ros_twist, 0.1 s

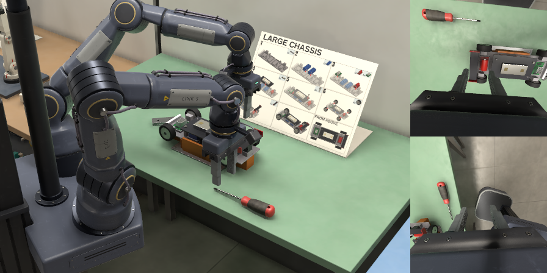R 310 -331 217, 0 0 -100, -93 -36 0, 48. L 516 -79 204, -1 -1 -100, -37 93 -1, 42. Base. Camera -327 -1349 1101, 42 73 -54, 86 -51 -1

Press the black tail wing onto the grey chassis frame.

right_twist: {linear: {x: 0.000, y: 0.000, z: 0.000}, angular: {x: 0.00, y: 0.00, z: 0.00}}
right_gripper: {position: 0.048}
left_twist: {linear: {x: -0.011, y: 0.002, z: 0.010}, angular: {x: 0.00, y: 0.00, z: 0.00}}
left_gripper: {position: 0.042}
cmd_vel: {linear: {x: 0.000, y: 0.000}, angular: {z: 0.00}}
